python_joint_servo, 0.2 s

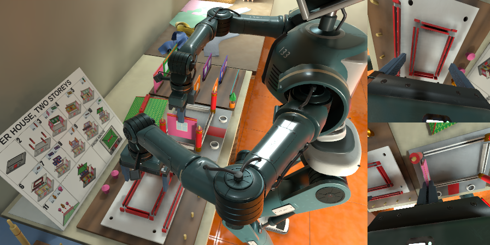R joints 94 -8 -93 77 -85 88 -94, 398 130 127, 0 -1 -100, -1 -100 1, 3. L joints 85 71 -93 104 -93 83 -58, 430 371 72, 0 0 -100, 100 -1 0, 110. Torso joints 302. Base. Camera 170 835 749, 23 -72 -65, -95 -30 0
right.servo_j([1.642, -0.146, -1.626, 1.345, -1.487, 1.535, -1.644])
right.gripper.move(0.003)
left.servo_j([1.490, 1.243, -1.621, 1.813, -1.627, 1.452, -1.005])
left.gripper.move(0.110)
torso.move(0.302)
base.move(0.000, 0.000, 0.000)

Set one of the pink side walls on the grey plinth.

right.servo_j([1.642, -0.240, -1.653, 1.227, -1.483, 1.578, -1.674])
right.gripper.move(0.000)
